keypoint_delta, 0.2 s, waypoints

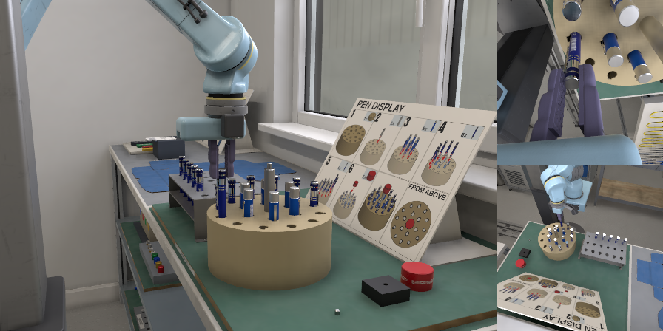R -38 163 760, -1 100 0, 93 2 37, 14. Camera 350, 0 20 98, 100 0 0

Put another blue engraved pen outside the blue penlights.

R500505500505500502495500498
